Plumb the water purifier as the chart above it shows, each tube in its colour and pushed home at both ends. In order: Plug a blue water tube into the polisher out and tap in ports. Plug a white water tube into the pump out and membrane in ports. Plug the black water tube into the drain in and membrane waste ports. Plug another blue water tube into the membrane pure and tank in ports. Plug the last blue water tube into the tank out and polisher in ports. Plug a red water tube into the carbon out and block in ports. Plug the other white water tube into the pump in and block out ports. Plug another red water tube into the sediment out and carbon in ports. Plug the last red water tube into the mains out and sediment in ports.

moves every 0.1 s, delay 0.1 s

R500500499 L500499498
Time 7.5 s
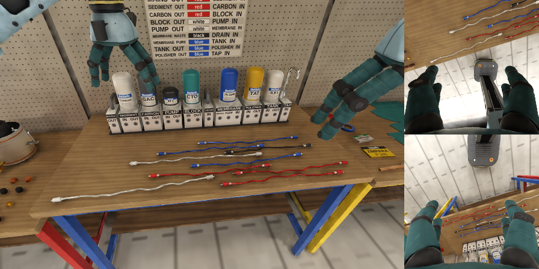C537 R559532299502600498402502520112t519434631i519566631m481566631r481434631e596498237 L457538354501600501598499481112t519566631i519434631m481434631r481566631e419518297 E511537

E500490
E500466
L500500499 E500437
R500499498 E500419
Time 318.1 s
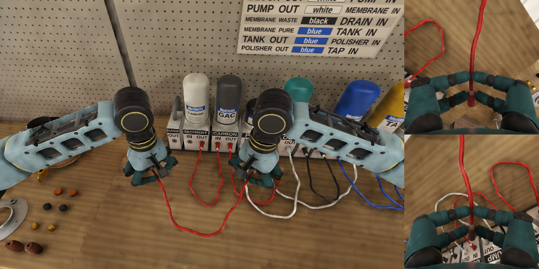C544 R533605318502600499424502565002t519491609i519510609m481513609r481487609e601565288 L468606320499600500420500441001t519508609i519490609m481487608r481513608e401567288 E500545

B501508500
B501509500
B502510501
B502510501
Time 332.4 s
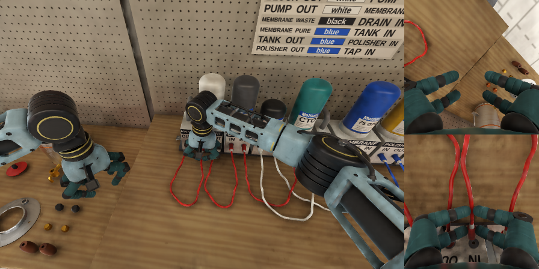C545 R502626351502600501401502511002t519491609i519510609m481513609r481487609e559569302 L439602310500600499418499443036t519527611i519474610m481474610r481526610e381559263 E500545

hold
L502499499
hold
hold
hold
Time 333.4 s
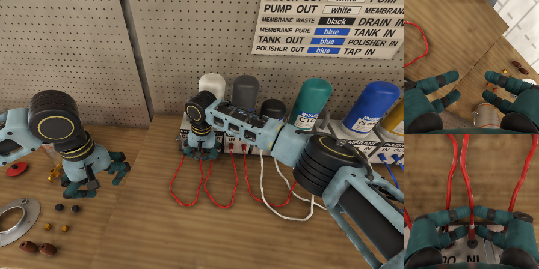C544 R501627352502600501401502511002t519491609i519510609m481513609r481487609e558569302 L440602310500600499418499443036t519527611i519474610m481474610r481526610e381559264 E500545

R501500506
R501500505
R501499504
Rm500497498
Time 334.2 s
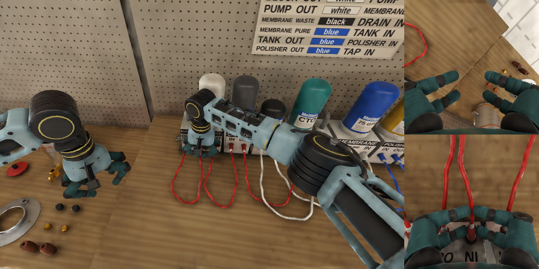C544 R501627355502600501401502511002t519491609i519510609m481513608r481487608e555568302 L440602311500600499418499443036t519527611i519474610m481474610r481526610e381559264 E500545

hold
R502500502
R501500503
R501500504
R501500505
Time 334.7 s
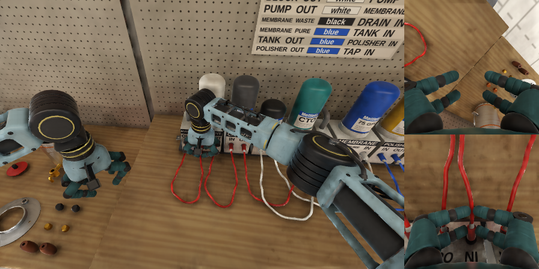C544 R501627356502600501401502511002t519491609i519510609m481513608r481487608e555568302 L440602311500600499418499443036t519527611i519474610m481474610r481526610e381559265 E500545

R502500506t500503498i500495497m500496498r500504498
R502499507t500504498i500494496r500505497
R502499507m500495498
R502499507t500504497i500493495m500495497r500506496
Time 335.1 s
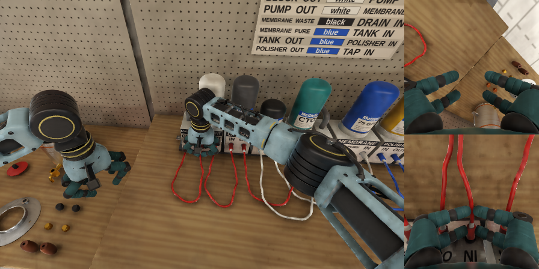C544 R501627357502600501401502511001t519492609i519510609m481512608r481487608e553568302 L440602311500600499418500443036t519527611i519474610m481474610r481526610e381559265 E500545

R503500507r500506497 L501500501
Rt500504497
hold
hold
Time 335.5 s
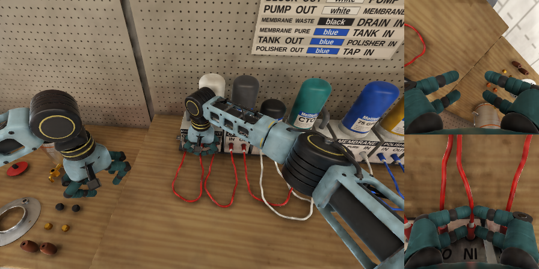C544 R501627358502600501401502511001t519492609i519510609m481511607r481487608e552568302 L440602311500600499418499443036t519527611i519474610m481474610r481526610e381560265 E500545

R502500504
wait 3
R502500501
R502499499
R502499498
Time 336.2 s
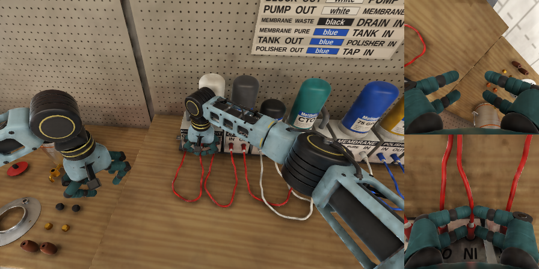C544 R501627358502600502401502511001t519492609i519510609m481511607r481487608e552568303 L440602311500600499418500443036t519527611i519474610m481474610r481526610e381560265 E500545

R502499496
R501499495i500494496m500496498r500505497
R500499494t500503498i500495497m500498499r500503498
hold
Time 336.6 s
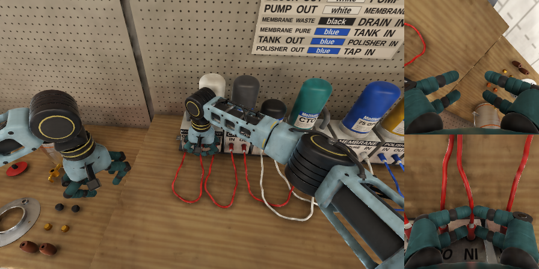C545 R501627356502600502401502511001t519492609i519510609m481512608r481487608e554568301 L440602311500600498418499443036t519527611i519474610m481474610r481526610e381559264 E500545

hold
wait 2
R501499497t500502498i500496497m500498499r500503499
R502499498t500498499i500501498m500501500r500500499
Rt500493500i500505499m500504501r500497501
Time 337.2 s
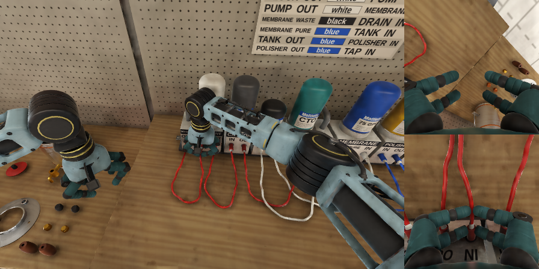C545 R501627356502600501401502511002t519492609i519510609m481512608r481487608e554568301 L440602310500600499418499443036t519527611i519474610m481474610r481526610e381559263 E500545

Rt500492500i500507500m500505501r500496501
Rr500496501
hold
Rr500499500
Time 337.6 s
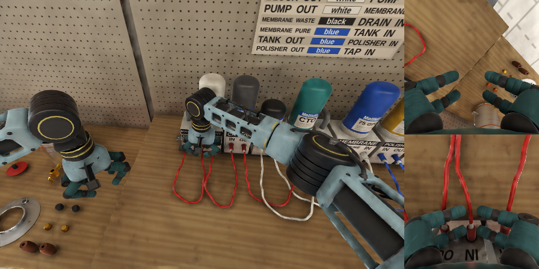C544 R501626356502600501401502511016t519484609i519516609m481516609r481484609e554568302 L440602311500600499418499443036t519527611i519474610m481474610r481526610e381559264 E500545

hold
R501495499t500499500i500502500m500501500r500499500
R502487498500499500500
R502478496t500497500i500503500m500503500r500498500
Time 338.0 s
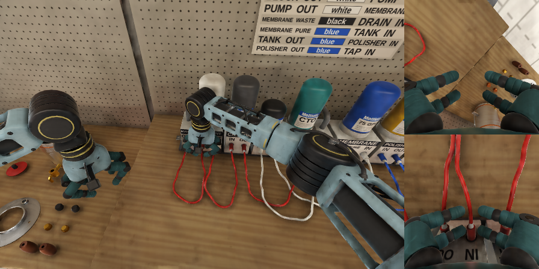C545 R501626356502600501401502511018t519483609i519517609m481517609r481483609e554568302 L440602311500600499418499443036t519527611i519474610m481474610r481526610e381559264 E500545

R502471493500500500500r500498500
R503469484499504500500t500497500i500502500m500503500r500497500
R506469472498508500500r500498500e524492501
R509475463497512500500t500498500i500502500m500502500r500498500e530496500
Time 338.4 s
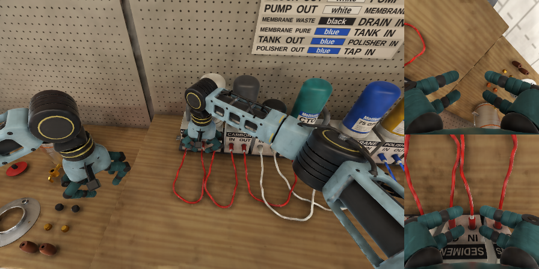C545 R502616352502600501401502513024t519480609i519520609m481520609r481480609e559565302 L440602311500600499418499443036t519527611i519474610m481474610r481526610e381559264 E500545

R512483459498514500500
R516492461498515500500t500498500i500502500m500502500r500498500
R519496464498515500500
R525498466498515500500i500502500m500502500r500498500
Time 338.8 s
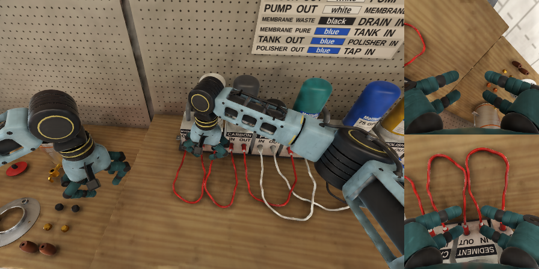C544 R505612341502600500404502527027t519478609i519522609m481522609r481478609e568565302 L440602311500600499418499443036t519527611i519474610m481474610r481526610e381559264 E500545

R530499467499515500500t500499500
R535500467499515500500t500499500i500502500r500498500 L501499499500500500500
R539501468499515500500t500499500m500501500r500499500
R541502469499515500500t500499500m500501500r500499500
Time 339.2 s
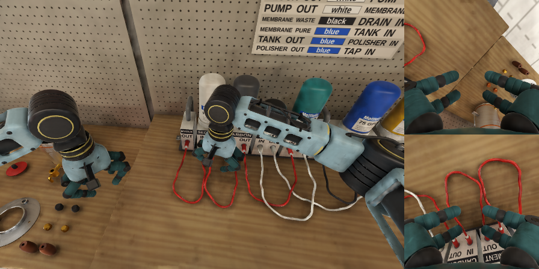C544 R514611331501600499409502542030t519477609i519523610m481523609r481477609e580568299 L440602311501600498418500443036t519527611i519474610m481474610r481526610e381559264 E500545

R543502471499515500500t500499500i500501500r500499500
R543502471499515500500t500498500i500501500m500501500
R542500471499515500500
R539500471499515500500t500499501i500501500m500502501r500499501
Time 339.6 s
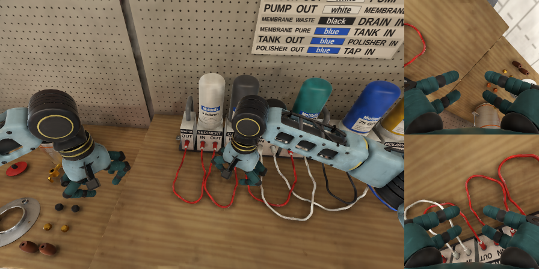C544 R527612322501600499417501556033t519475609i519524610m481524609r481476609e594570293 L440602311501600498418500443036t519527611i519474610m481474610r481526610e381559264 E500545

R537500472498515500500r500499501e534495474
R535501472498515499500t500499501i500502501r500498501
R534504472499515499500i500501501m500501501
R533506471499515500500t500499501i500502501m500501501r500498501
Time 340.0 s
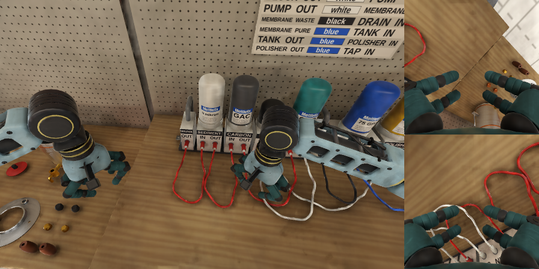C544 R538612313500600498428501569035t519474610i519526610m481526610r481474610e605569284 L439602311501600498418500443036t519527611i519474610m481474610r481526610e381559264 E500545

R534508471499515500500t500499501i500501501m500501501r500499501
R534509471499515500500t500498501i500501501m500502501
R534512470499515500500t500499501i500501501m500501501r500499501
R531512472499513500500t500499501i500501501m500501501r500499501
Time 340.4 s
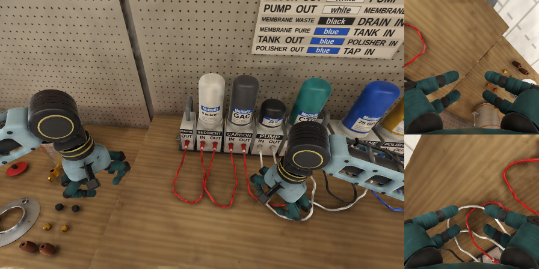C544 R549615305500600498440501580037t519473611i519527611m481527611r481473611e615567273 L439602311501600498418500443036t519527611i519474610m481474610r481526610e381559264 E500545

R527511476499511499500m500501501
R519507483499508499500
R511504490
hold
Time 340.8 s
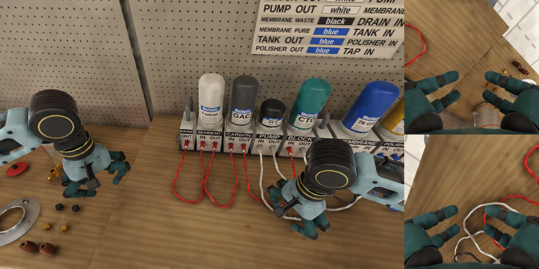C544 R556618298500600498450502587039t519472612i519527612m481527612r481473612e622564262 L439602311500600498418499443036t519527611i519474610m481474610r481526610e380559264 E500545

hold
R500500499500500500500
hold
B499500500
B493498498
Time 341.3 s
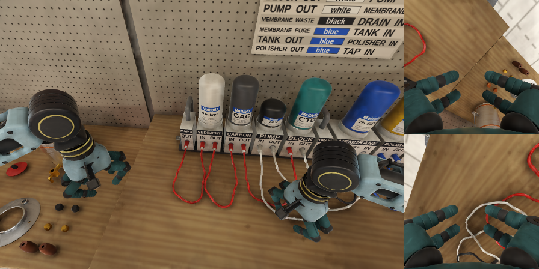C544 R557618297500600497451502587039t519472612i519527612m481528612r481473612e623563260 L439602311500600498418499443036t519527611i519474610m481474610r481526610e381559264 E500545

B481494494
B467489490
B456485487
B447482484
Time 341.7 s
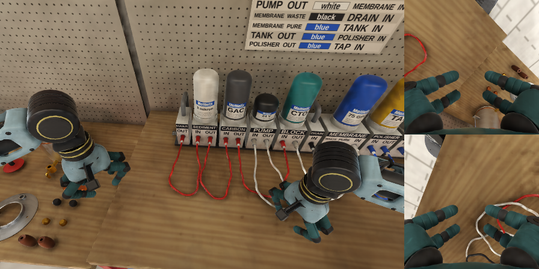C545 R557618296500600497451503587039t519472612i519527612m481528612r481473612e623563261 L440602310501600498418499443036t519527611i519474610m481474610r481526610e380559264 E500545

B442481483
B441481483
B444481483
B450483485
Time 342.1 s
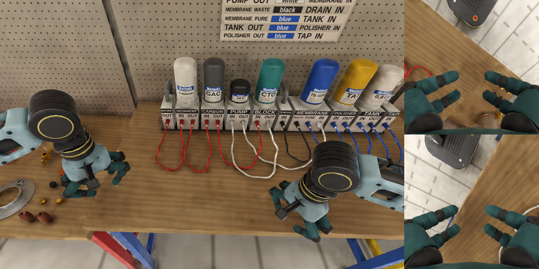C544 R557618297500600497451502587039t519472612i519527612m481528612r481473612e623563261 L439602311500600499418499443036t519527611i519474610m481474610r481526610e380559265 E500545

B459486488
B471491491
B485495495
hold
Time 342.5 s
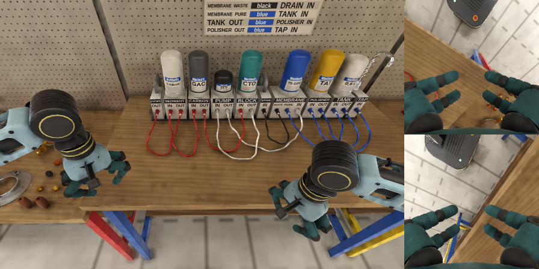C544 R557618298500600498451502587039t519472612i519527612m481528612r481472612e622564263 L439602312500600499418499443036t519527611i519474610m481474610r481526610e379560267 E500545

hold
hold
hold
hold
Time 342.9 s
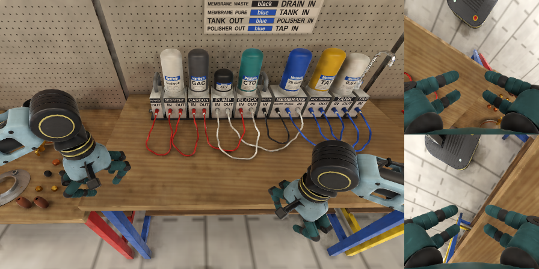C545 R557619297500600497451503587039t519472612i519527612m481528612r481472612e623563259 L440602311500600498418499443036t519527611i519474610m481474610r481526610e381559264 E500545

hold
hold
hold
L500500500
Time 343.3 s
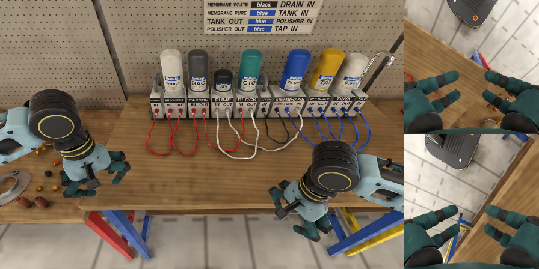C544 R557618297500600497451502587039t519472612i519527612m481528612r481472612e623563260 L439602311500600498418499443036t519527611i519474610m481474610r481526610e381559264 E500545

hold
hold
hold
hold
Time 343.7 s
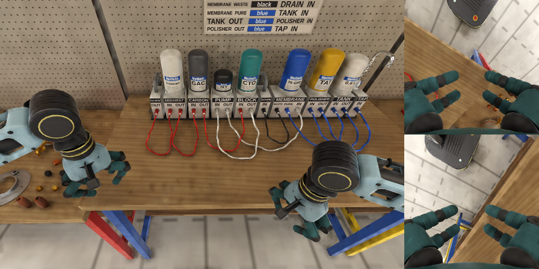C544 R557618297500600497451502587039t519472612i519527612m481528612r481472612e623563260 L439602311500600498418499443036t519527611i519474610m481474610r481526610e381559264 E500545

hold
hold
hold
hold
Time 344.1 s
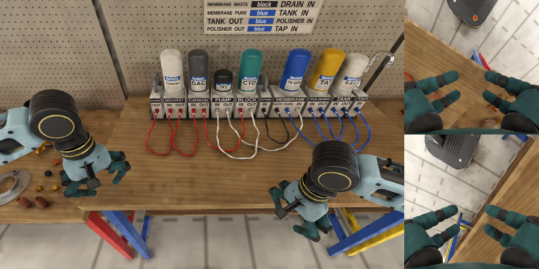C544 R557618297500600497451502587039t519472612i519527612m481528612r481472612e623563260 L440602311500600498418499443036t519527611i519474610m481474610r481526610e381559264 E500545

done
